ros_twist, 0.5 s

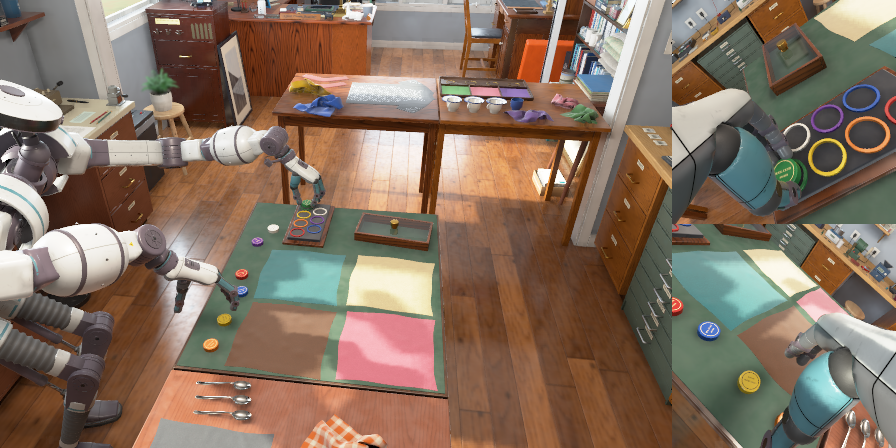R 586 -331 903, 0 0 -100, 100 0 0, 119, tips 21 -13 152, 30 130 154, 6 130 155. L 932 237 853, 0 0 -100, -94 33 0, 30, tips 22 -30 153, 30 -81 155, 6 -81 154. Base. Camera 741 -1430 1849, 15 82 -55, 98 -18 0

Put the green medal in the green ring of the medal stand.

right_twist: {linear: {x: 0.000, y: 0.000, z: 0.000}, angular: {x: 0.00, y: 0.00, z: 0.00}}
right_gripper: {position: 0.119}
right_thumb: {thumb_x: 0.000, thumb_y: 0.000, thumb_z: 0.000}
right_index: {index_x: 0.000, index_y: 0.000, index_z: 0.000}
right_middle: {middle_x: 0.000, middle_y: 0.000, middle_z: 0.000}
left_twist: {linear: {x: 0.001, y: 0.002, z: -0.007}, angular: {x: 0.00, y: 0.00, z: 0.00}}
left_gripper: {position: 0.016}
left_thumb: {thumb_x: 0.000, thumb_y: 0.000, thumb_z: 0.000}
left_index: {index_x: 0.000, index_y: 0.000, index_z: 0.000}
left_middle: {middle_x: 0.000, middle_y: 0.000, middle_z: 0.000}
cmd_vel: {linear: {x: 0.000, y: 0.000}, angular: {z: 0.000}}
